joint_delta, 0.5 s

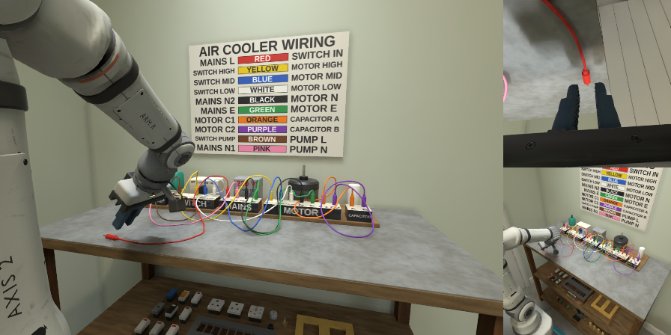R joints -9 -9 125 45 59 86, 406 192 52, 11 63 -77, -99 16 0, 17. Torso joints 200. Camera -55 -208 248, 97 22 -14, 22 -97 0

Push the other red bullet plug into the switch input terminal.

R475519505515471498500
